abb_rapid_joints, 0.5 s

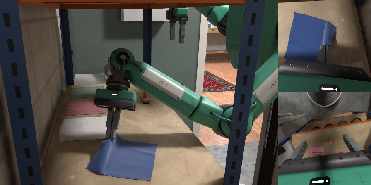R joints 129 29 -106 121 -58 78 -97, 418 -70 262, 0 0 -100, 0 100 0, 110. L joints 46 10 -18 80 -12 -113 -107, 729 321 49, 21 49 -84, 94 -33 4, 2. Torso joints 705. Camera 767 940 367, -18 -94 -31, -98 18 0
T_ROB_R: MoveAbsJ [129.4,29.2,-106.4,120.6,-58.1,77.7,-97.1], vmax, fine, tool0;
T_ROB_R: g_MoveTo 110.0;
T_ROB_L: MoveAbsJ [45.8,10.1,-18.1,79.6,-12.3,-112.8,-106.7], vmax, fine, tool0;
T_ROB_L: g_MoveTo 1.9;
Set_torso [705.3];

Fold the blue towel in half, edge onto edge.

T_ROB_R: MoveAbsJ [129.5,29.2,-106.3,120.4,-58.0,77.8,-97.3], vmax, fine, tool0;
T_ROB_L: MoveAbsJ [36.0,13.7,-14.2,97.4,-11.9,-115.3,-107.2], vmax, fine, tool0;
T_ROB_L: g_MoveTo 2.9;
Set_torso [703.8];
